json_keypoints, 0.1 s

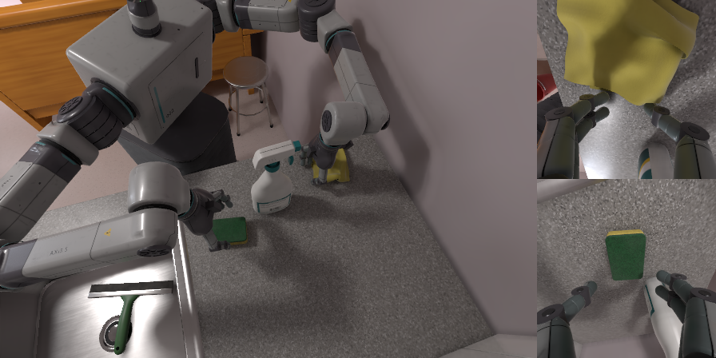R 475 -298 1002, 25 21 -95, -56 83 4, 81, tips 0 -50 145, 12 49 147, -12 48 147. L 588 -29 930, -15 -4 -99, 69 -72 -8, 47, tips 0 33 145, 12 -32 147, -12 -32 147. Camera 663 -423 1602, -23 41 -88, 88 47 -1
{"right": {"points": [445.2, -324.0, 1115.4, 502.9, -340.4, 999.8, 446.7, -256.5, 1004.1], "thumb": [0.0, -49.7, 145.4], "index": [11.5, 48.6, 146.8], "middle": [-11.5, 48.4, 146.8]}, "left": {"points": [605.7, -24.8, 1048.3, 610.9, -53.4, 927.1, 564.7, -5.2, 932.3], "thumb": [0.0, 32.5, 145.3], "index": [11.5, -31.6, 146.6], "middle": [-11.5, -31.5, 146.8]}}

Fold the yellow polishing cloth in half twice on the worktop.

{"right": {"points": [444.9, -323.5, 1115.7, 502.8, -340.0, 1000.2, 446.3, -255.9, 1004.4], "thumb": [0.0, -49.9, 145.4], "index": [11.5, 49.0, 146.8], "middle": [-11.5, 48.7, 146.8]}, "left": {"points": [605.5, -24.2, 1048.7, 611.9, -54.0, 927.6, 564.1, -4.2, 932.6], "thumb": [0.0, 35.2, 145.3], "index": [11.5, -34.2, 146.6], "middle": [-11.5, -34.2, 146.8]}}
